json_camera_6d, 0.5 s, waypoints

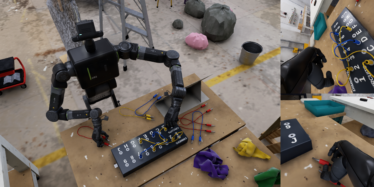R -245 347 1461, 47 71 53, -42 70 -57, 16, tips 17 25 106, 17 69 107, 6 43 75, -10 41 66, -21 39 59. L 205 204 1311, 31 81 49, 73 -53 42, 17, tips 17 -24 107, 17 -69 108, 6 -43 74, -10 -41 66, -22 -39 59. Base. Camera 1365, -3 -64 -77
{"right": {"position": [-0.245, 0.347, 1.461], "rotation": [0.774, -0.047, -0.631, -0.423, 0.704, -0.571], "gripper": 0.016, "thumb": [0.017, 0.025, 0.106], "index": [0.017, 0.069, 0.107], "middle": [0.006, 0.043, 0.075], "ring": [-0.010, 0.041, 0.066], "little": [-0.021, 0.039, 0.059]}, "left": {"position": [0.205, 0.204, 1.311], "rotation": [-0.605, -0.234, 0.761, 0.735, -0.533, 0.420], "gripper": 0.017, "thumb": [0.017, -0.024, 0.107], "index": [0.017, -0.069, 0.108], "middle": [0.006, -0.043, 0.074], "ring": [-0.010, -0.041, 0.066], "little": [-0.022, -0.039, 0.059]}, "base": [0.000, 0.000, 0.000]}

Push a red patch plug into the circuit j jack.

{"right": {"position": [-0.240, 0.352, 1.484], "rotation": [0.759, -0.031, -0.651, -0.449, 0.698, -0.557], "gripper": 0.017, "thumb": [0.017, 0.025, 0.106], "index": [0.017, 0.069, 0.107], "middle": [0.006, 0.044, 0.075], "ring": [-0.010, 0.041, 0.066], "little": [-0.021, 0.040, 0.059]}, "left": {"position": [0.206, 0.204, 1.311], "rotation": [-0.605, -0.235, 0.761, 0.735, -0.534, 0.419], "gripper": 0.017, "thumb": [0.017, -0.024, 0.107], "index": [0.017, -0.069, 0.107], "middle": [0.006, -0.043, 0.075], "ring": [-0.010, -0.041, 0.065], "little": [-0.022, -0.039, 0.059]}, "base": [0.000, 0.000, 0.000]}
